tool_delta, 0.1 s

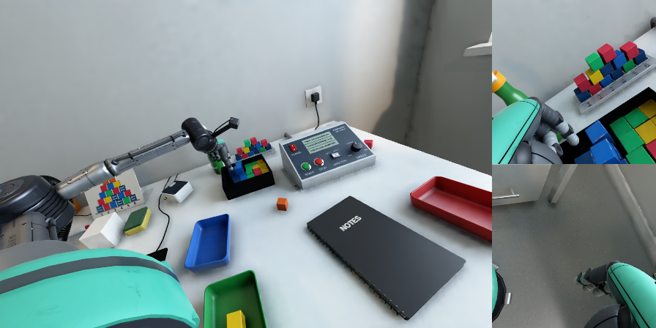R 240 601 -339, -24 94 -23, 67 33 66, 96, tips 15 -12 123, 21 106 124, 4 106 125, -13 107 122, -28 104 102. L -147 290 554, 10 99 12, 13 11 -99, 19, tips 15 -23 124, 15 -70 126, 7 -43 74, -10 -40 66, -21 -39 59. Base. Head 48 15. Camera 1118, -14 48 87, 96 28 0

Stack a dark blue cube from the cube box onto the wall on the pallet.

R500500500t500500500 L500500502500501501501t500500500i500500500m500500500r500500499l501500500 B500500500 E500501
